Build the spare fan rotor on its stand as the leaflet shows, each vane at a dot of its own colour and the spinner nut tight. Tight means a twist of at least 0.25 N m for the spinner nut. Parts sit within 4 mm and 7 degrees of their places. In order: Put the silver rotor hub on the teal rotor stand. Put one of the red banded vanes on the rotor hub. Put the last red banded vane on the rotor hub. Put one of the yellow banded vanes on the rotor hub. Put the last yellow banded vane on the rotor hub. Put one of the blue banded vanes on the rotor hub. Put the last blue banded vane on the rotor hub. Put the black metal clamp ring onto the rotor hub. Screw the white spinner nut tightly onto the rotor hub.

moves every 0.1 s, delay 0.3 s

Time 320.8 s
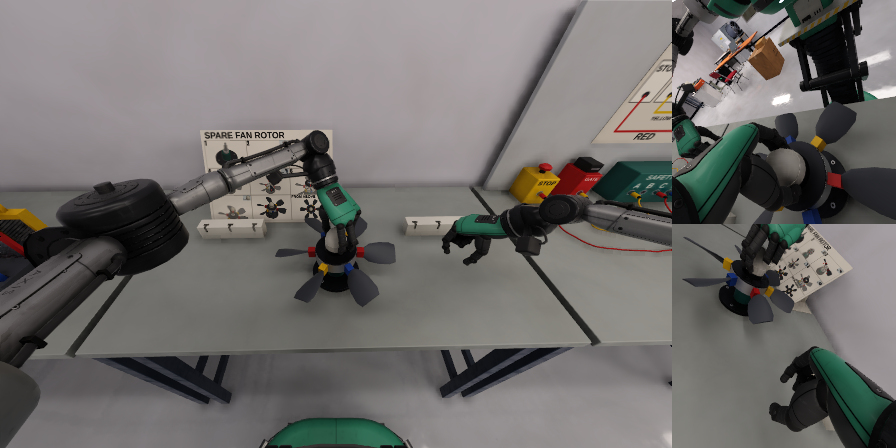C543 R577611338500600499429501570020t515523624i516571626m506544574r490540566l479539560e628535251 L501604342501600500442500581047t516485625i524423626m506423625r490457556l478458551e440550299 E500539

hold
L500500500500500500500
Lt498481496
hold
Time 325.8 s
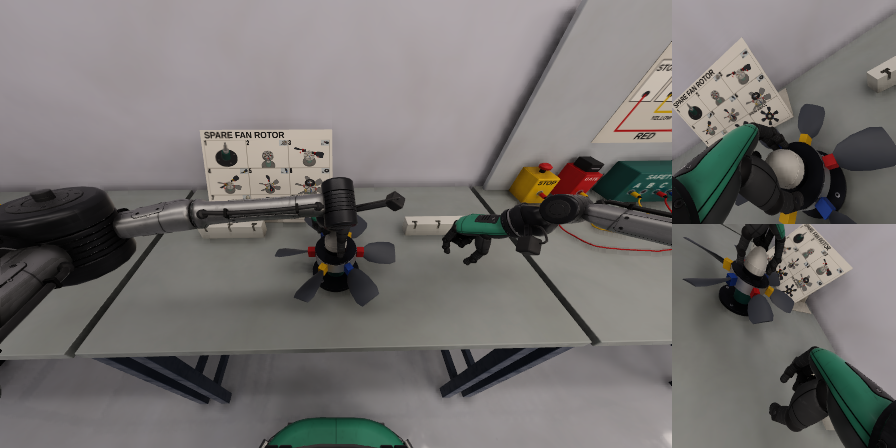C543 R577611338500600499429501570020t515523624i516571626m506544574r490540566l479539560e628535251 L502603342501600501529500404066t515494624i524413626m506413626r490460566l478461559e423550295 E500539

L500500499499470502500e527483506
L500499499499481501500e516487503
hold
hold
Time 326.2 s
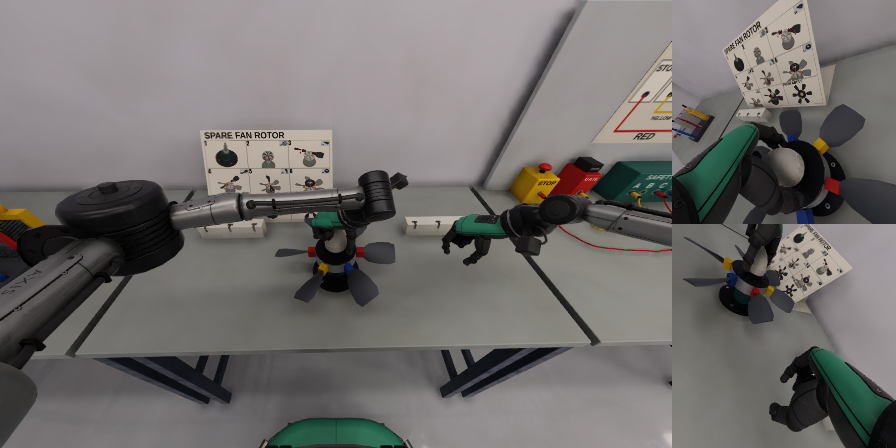C543 R577611338500600499429501570020t515523624i516571626m506544574r490540566l479539560e628535251 L502604342500600500575500434066t515494624i524413626m506413626r490460566l478461559e438550299 E500539

hold
L500500500t500499500m500501500
Lt500494500i500504500m500505500
hold
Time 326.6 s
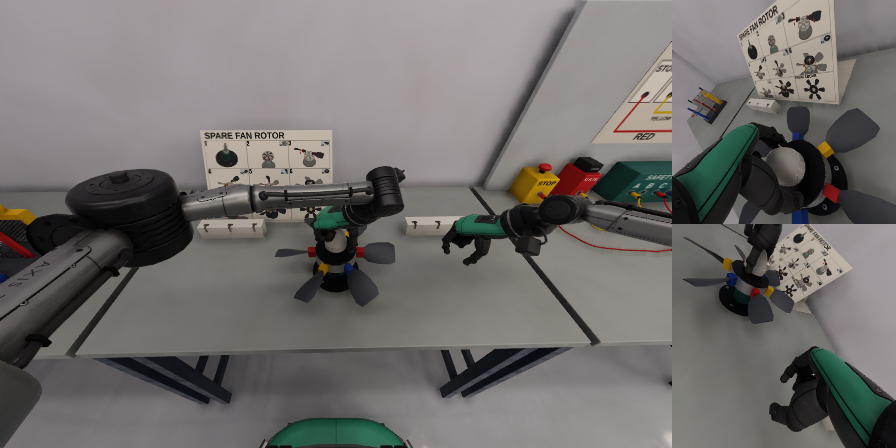C543 R577611338500600499429500570020t515523624i516571626m506544574r490540566l479539560e628535251 L502604341500600500582500443066t515494624i524413626m506413626r490460566l478461559e442547300 E500539

Lt500495500i500504500m500505500
Lt500496500i500504500m500505500
Lt500496500i500505500m500505500
Lt500496500m500500499
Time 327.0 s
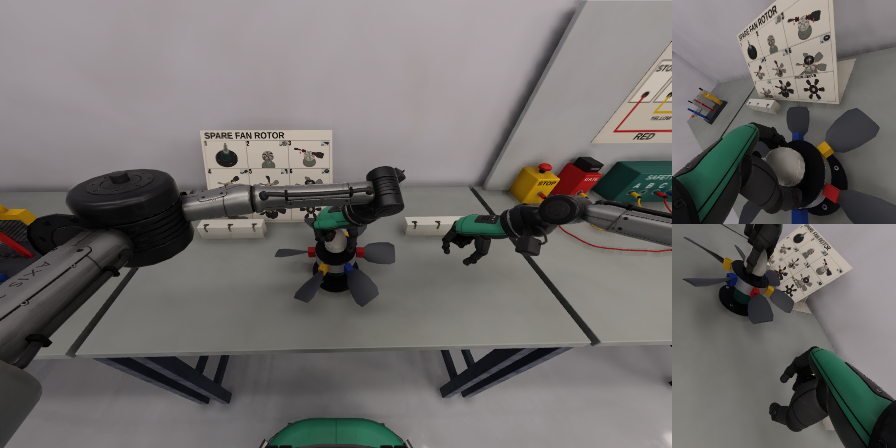C543 R577611338500600499429500570020t515523624i516571626m506544574r490540566l479539560e628535251 L502604342500600499582500443059t515490624i524416626m506417626r490460566l478461559e442547300 E500539

Lt500496500i500500499
Lt500496500i500499500m500499500
Lt500501500i500501500m500501500
Lt500494500i500506500m500505500r500500499l500500499
Lt501488498i499509499m500508499r500500497l500500497
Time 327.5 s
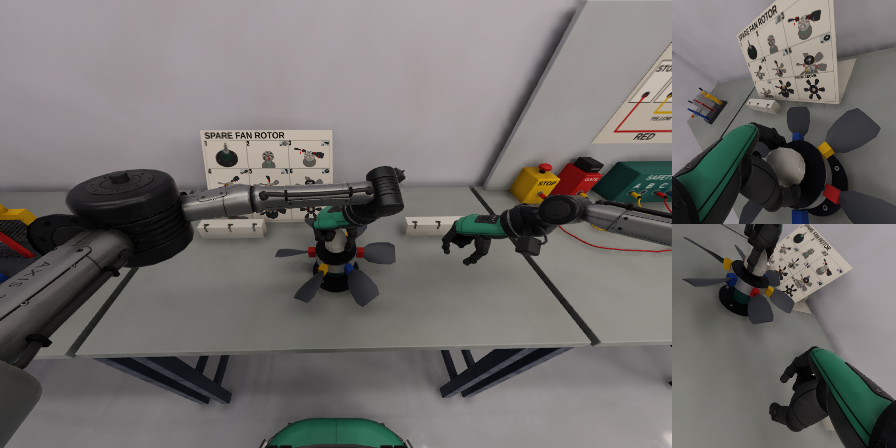C543 R577611338500600499429501570020t515523624i516571626m506544574r490540566l479539560e628535251 L502604342500600499582500443051t515485624i524419626m506419625r490460566l478461559e442547300 E500539

Lt501484497i499510499m500509498l501500497
Lr500500497
Lt501483497i499511499m500509498r500500497l501499498
Ll501499498
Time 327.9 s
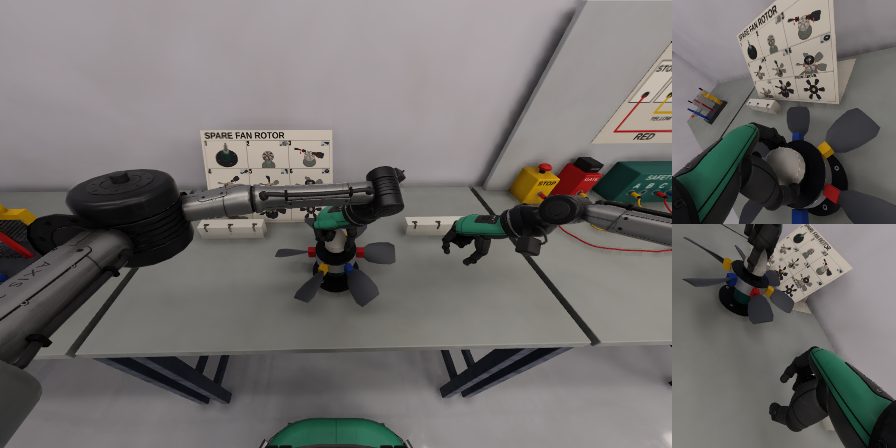C543 R577611338500600499429501570020t515523624i516571626m506544574r490540566l479539560e628535251 L502604342500600499582500443047t515482624i524420625m506420625r490460564l478460557e442547300 E500539

Lr500500497l500500498
Ll500500498
L500500500500503500500t502483497r500499497l500500498
L500500500500508500500
L500500500500514500500r500499498l500499498
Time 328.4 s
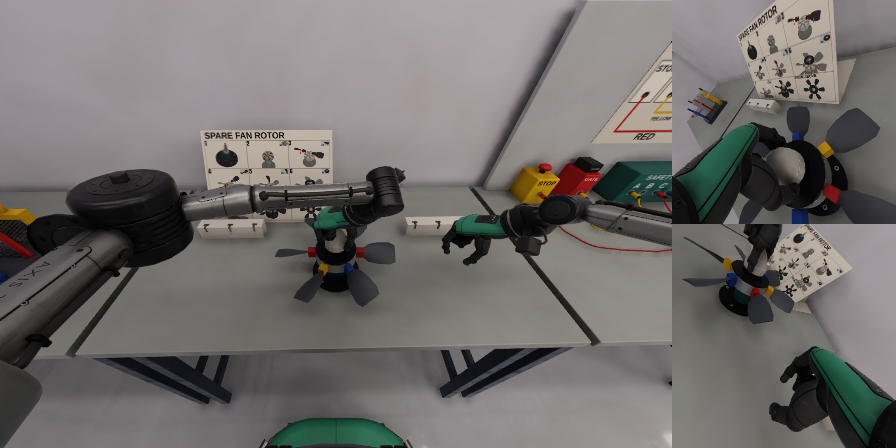C543 R577611338500600499429501570020t515523624i516571626m506544574r490540566l479539560e628535251 L502604342500600499582500443047t515482624i524421626m506421625r490460560l479460554e442547300 E500539

L500501500500519500500
L501501500500523500500
L501501500500525500500r499499499l500499499
L501501500500525499500
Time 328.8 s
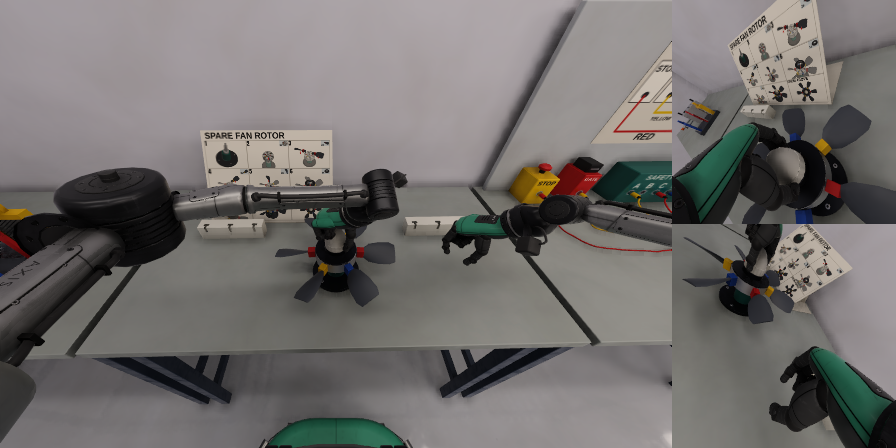C543 R577611338500600499429500570020t515523624i516571626m506544574r490540566l479539560e628535251 L502604342500600499573500432047t515482624i524421626m506421625r490459557l479459552e440546300 E500539

L501501500500524499500
L501500500500524500500r500498499
L501500500500525500500
L501501500500525500500
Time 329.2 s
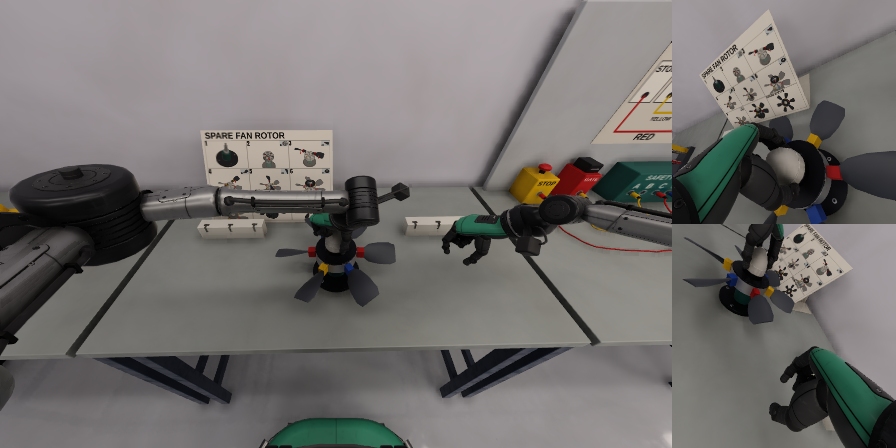C543 R577611338500600499429500570020t515523624i516571626m506544574r490540566l479539560e628535251 L502604342500600500550500413047t515482624i524421626m506421625r490458556l478458551e432545299 E500539

L501501500500525499500
L502500500500524499500
L502500500500524500500
L502500500500525500500
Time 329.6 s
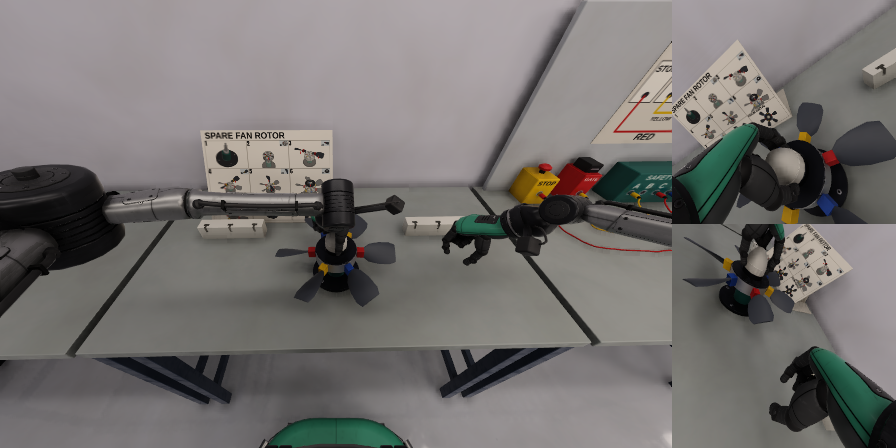C543 R577611338500600499429500570020t515523624i516571626m506544574r490540566l479539560e628535251 L501604342499600500513500401047t515482624i523421626m506421625r490457555l478458551e423544296 E500539

L502500500500525499500
L502500500500525499500
L502500500500525499500
L502501500500524499500
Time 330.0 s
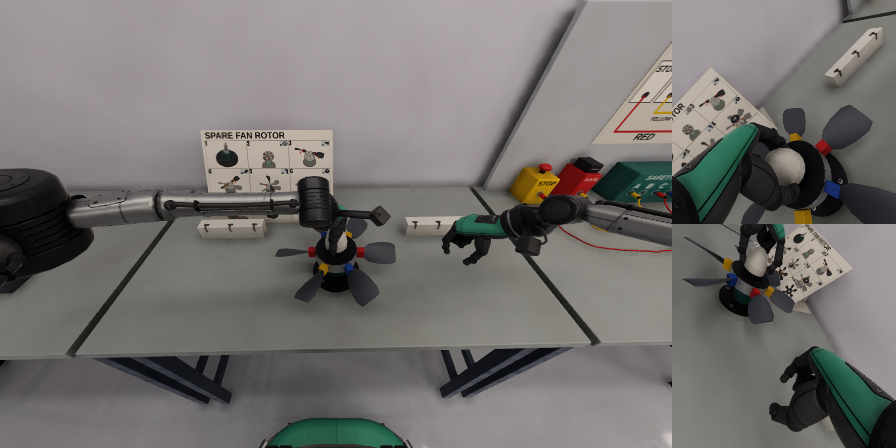C543 R577611338500600499429501570020t515523624i516571626m506544574r490540566l479539560e628535251 L501604342499600500478500402047t514483624i523421626m506421625r490457555l478458551e416543293 E500539

L502500500500524500500
L503500499500525500500
L503500499500525499500
L502500499500525499500
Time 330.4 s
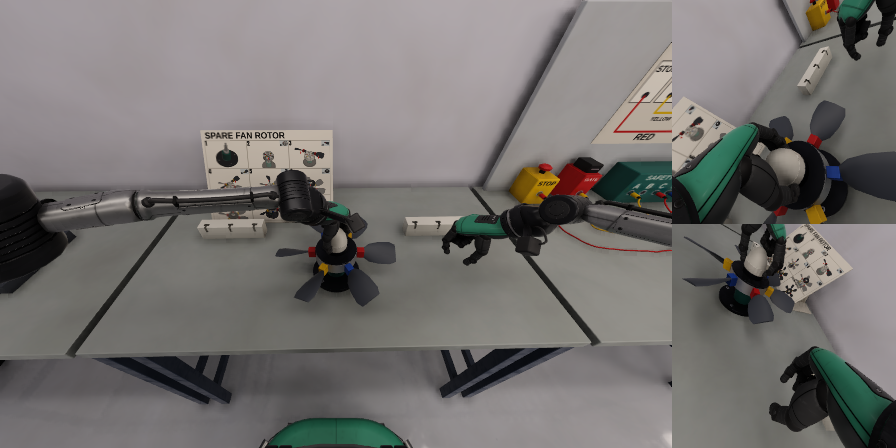C543 R577611338500600499429501570020t515523624i516571626m506544574r490540566l479539560e628535251 L501604342500600501447500415047t514483624i523422626m506422625r490457555l478458551e410543290 E500539

L502500499499525499500
L503501499499525500500
L503501499500524500500
L503500498500525499500t500482497i500508499m501505499
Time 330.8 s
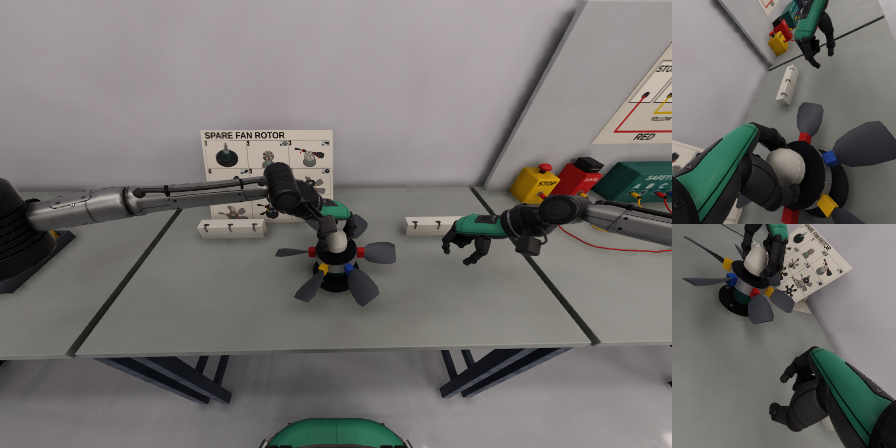C543 R577611338500600499429501570020t515523624i516571626m506544574r490540566l479539560e628535251 L501604342500600501421500439047t515483624i523422626m505422625r490457555l478458551e408542289 E500539

L502500498499525499500
L502501498499521499500
L503501498500515500500
L503501498500511500500t498481497
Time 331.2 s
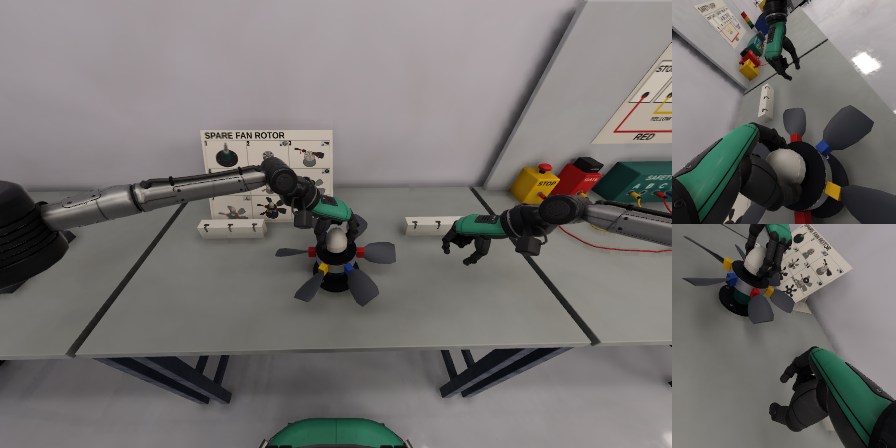C543 R577611338500600499429501570020t515523624i516571626m506544574r490540566l479539560e628535251 L501604342500600501405500469047t517484624i523422626m506423625r490457555l478458551e409544289 E500539

L502501498499509500500
L501500500500499500500
hold
hold
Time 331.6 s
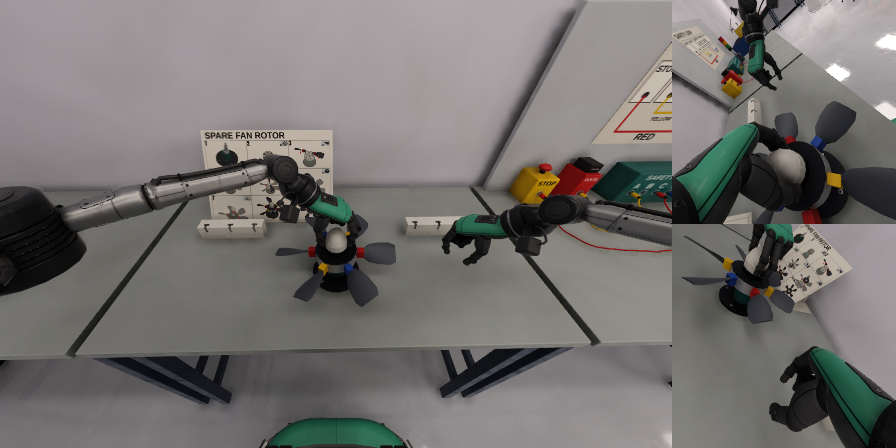C543 R577611338500600499429501570020t515523624i516571626m506544574r490540566l479539560e628535251 L501604342500600501401500489047t517484625i524422626m506423625r490457555l478458551e412547291 E500539

hold
L501500500
Lt498477495i499509499m500507499
Lt499468491i499514497m500512497r500500501
Lt500467491
Lt500466490i498516497m500514496
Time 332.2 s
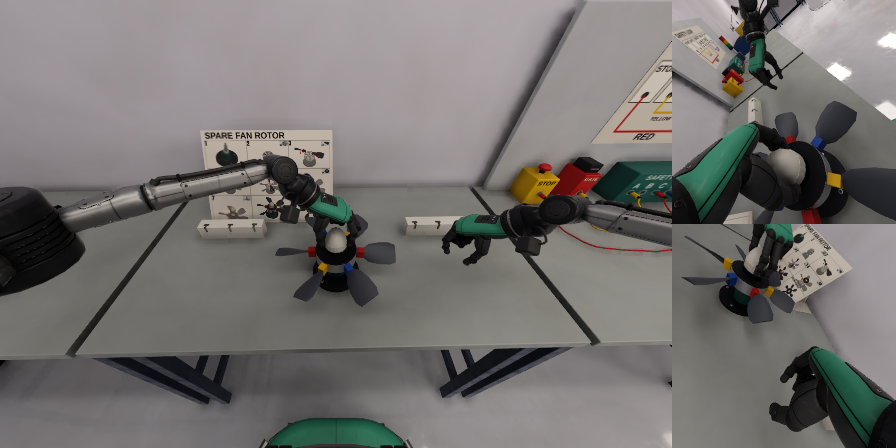C543 R577611338500600499429501570020t515523624i516571626m506544574r490540566l479539560e628535251 L501604342500600502401500486046t515483624i524423625m506422625r490457556l478458551e411547290 E500539

Li498516497
Lr500500499
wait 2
L501500500500501500500
L501500500500502500500
L502499500499504500500
L502499500499505500500
L502500500500506500500
L501500499500506500500
L501500499499506500500
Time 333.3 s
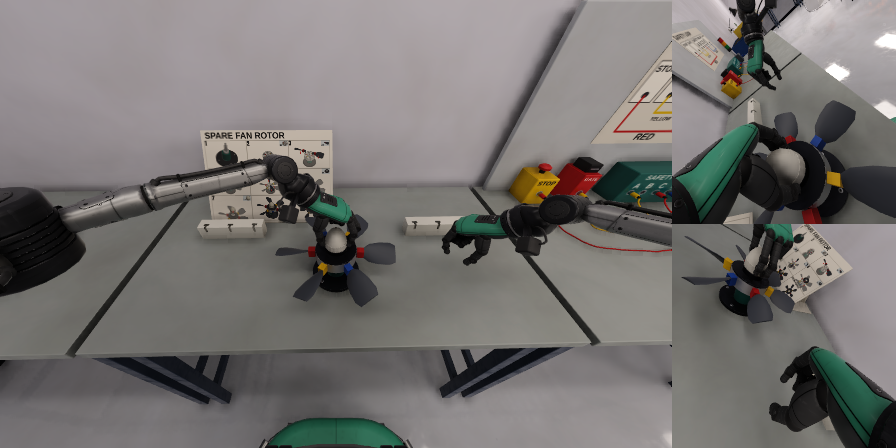C543 R577611338500600499429500570020t515523624i516571626m506544574r490540566l479539560e628535251 L501604342500600502401500489046t516483624i524422625m506423625r490457556l478458551e412547291 E500539

L501500499499506500500t498467490
L501499499500505500500
L501500499500504500500
hold
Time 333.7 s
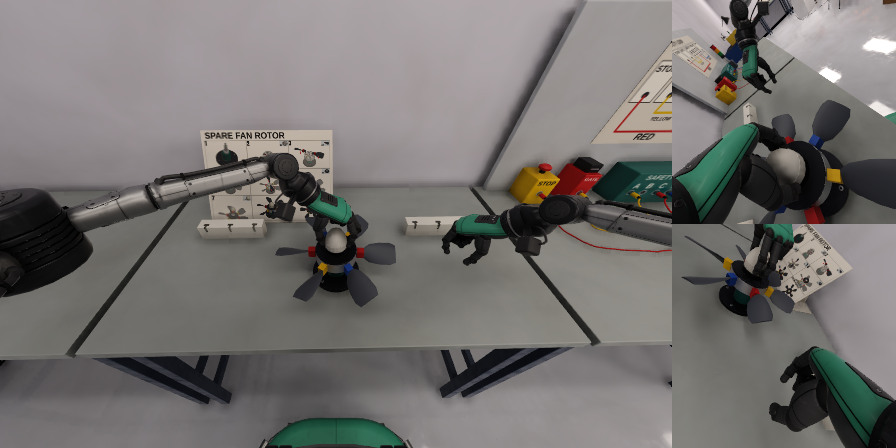C543 R577611338500600499429501570020t515523624i516571626m506544574r490540566l479539560e628535251 L501604342500600502400500495046t517483624i524422625m506423625r490457556l478458551e413548291 E500539

L501499499499503500500
hold
L501500499500503500500t497467490
L501500499500503500500
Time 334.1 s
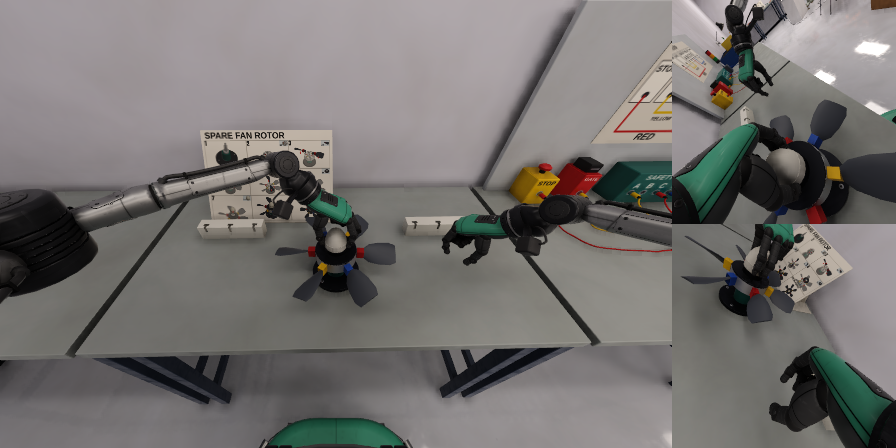C543 R577611338500600499429501570020t515523624i516571626m506544574r490540566l479539560e628535251 L501604342500600502400500501046t517483624i524422625m506423625r490457556l478458551e413549291 E500539

L501499499500503500500
L501499499500503500500
hold
L501499499499503500500
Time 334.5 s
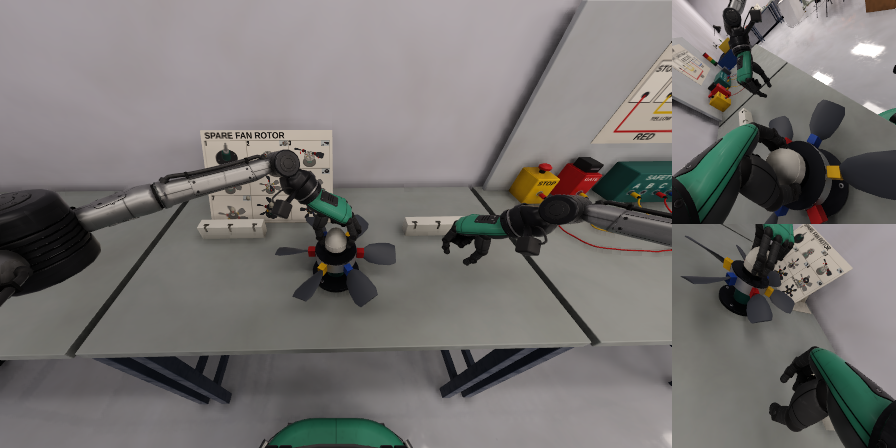C543 R577611338500600499429501570020t515523624i516571626m506544574r490540566l479539560e628535251 L501604342500600502400500504046t516483624i524422625m506423625r490457556l478458551e414549292 E500539

Lt496467490i499516497
L501499499500503500500
L501499499500503500500
L501499500500503500500
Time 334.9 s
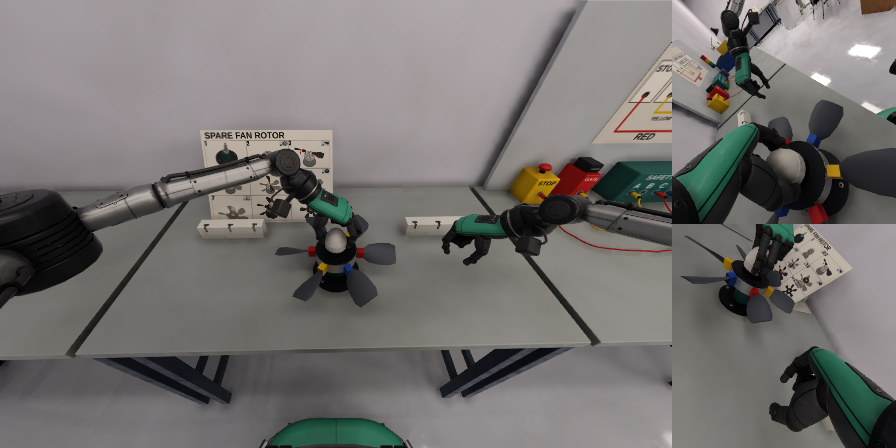C543 R577611338500600499429501570020t515523624i516571626m506544574r490540566l479539560e628535251 L501604342500600502400500505046t516483624i524422625m506423625r490457556l478458551e415549292 E500539

L501499500500503500500
L501499499500503500500
L501499499500503500500t495467490
L501499500500503500500
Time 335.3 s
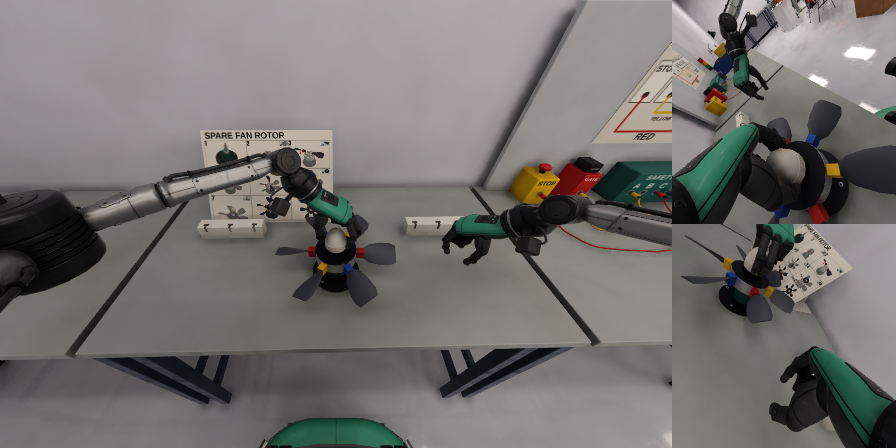C543 R577611338500600499429501570020t515523624i516571626m506544574r490540566l479539560e628535251 L501604342500600501400500508046t516483624i524422625m506423625r490457556l478458551e415549292 E500539

L501499500500503500500
L501499500500503500500
L500500500500500500500
hold
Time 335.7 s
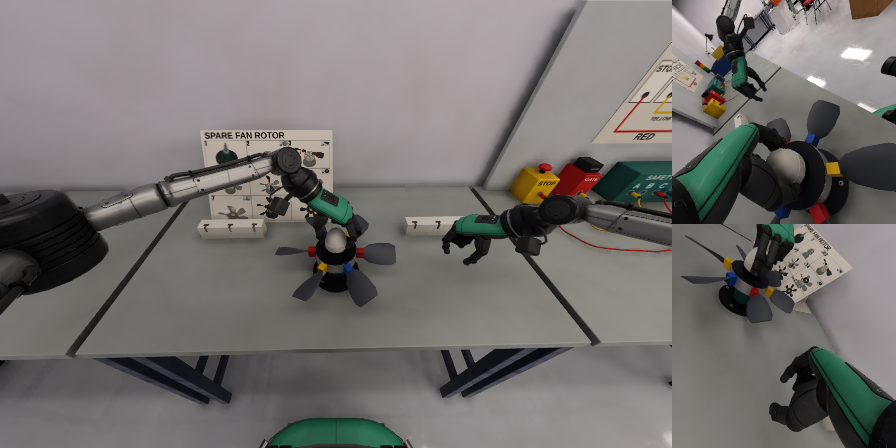C543 R577611338500600499429501570020t515523624i516571626m506544574r490540566l479539560e628535251 L501604342500600502401500511046t516483624i524422625m506423625r490457556l478458551e416549292 E500539

hold
hold
hold
L501500500500502500500
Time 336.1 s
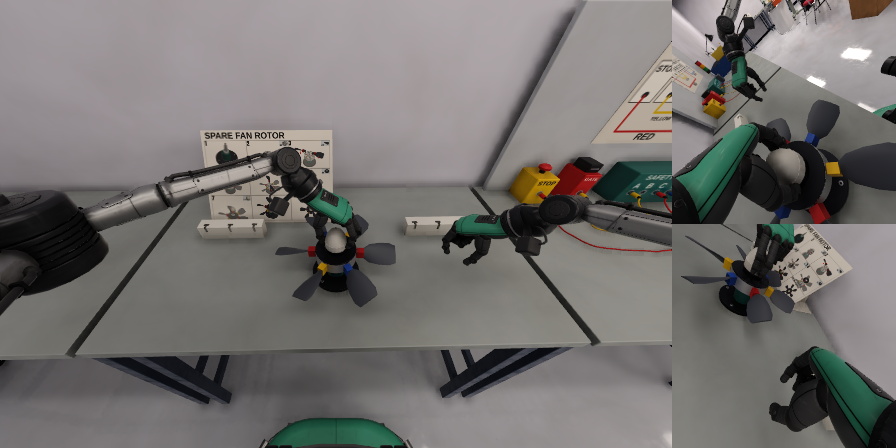C543 R577611338500600499429500570020t515523624i516571626m506544574r490540566l479539560e628535251 L501604342500600502401500511045t515483624i524422625m506423625r490457556l478458551e415549292 E500539

L501500500500503500500
L500500500500504500500
L500500500500504500500
L501500500500504500500
L501499500500504500500
L500499500500504500500t494467490i499516497
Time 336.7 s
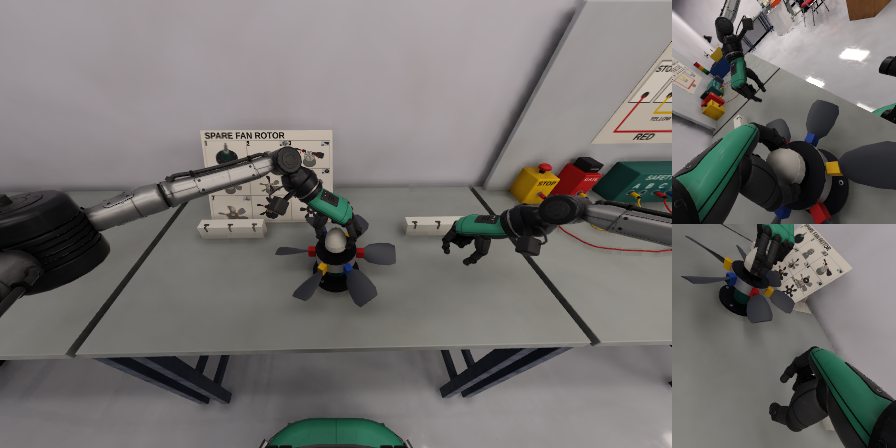C543 R577611338500600499429501570020t515523624i516571626m506544574r490540566l479539560e628535251 L501604343500600502401500513045t516483624i524422625m506423625r490457556l478458551e416550293 E500539

L501500500500504500500
hold
hold
hold
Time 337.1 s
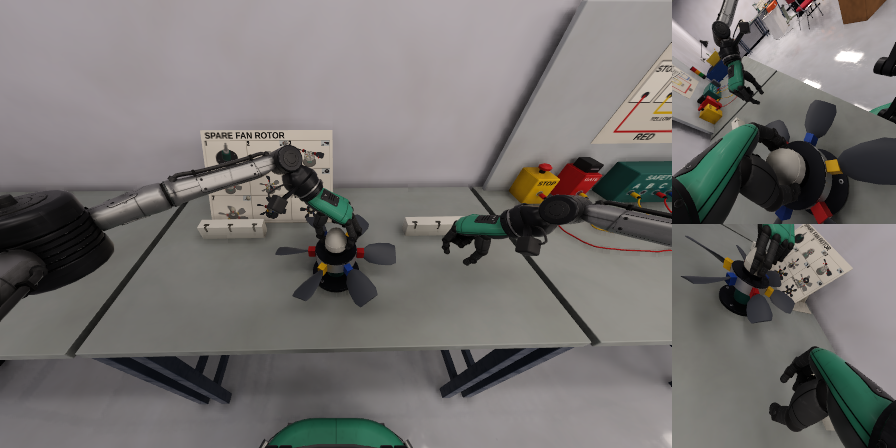C543 R577611338500600499429501570020t515523624i516571626m506544574r490540566l479539560e628535251 L501604343500600502401500516045t516483624i524422625m506423625r490457556l478458551e417550293 E500539

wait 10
Lt497483497i500508499m501507499
Lt501500500i500501500m500501500
Lt500501500i500499500m500499500
L500500499t500501500i500498500m500498500
Lt499501500i500497500m500497500
